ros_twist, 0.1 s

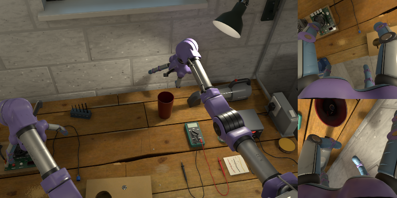R 825 -582 1093, 30 -17 -94, 66 -68 33, 54, tips 0 -37 167, 146 0 158, 0 37 167, -144 0 159. L 827 196 1199, 16 -9 -98, -15 -99 6, 195, tips 0 110 179, 110 0 179, 0 -110 179, -110 0 179. Camera 82 291 2154, 50 -45 -74, -66 -75 1

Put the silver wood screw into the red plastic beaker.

finished: true
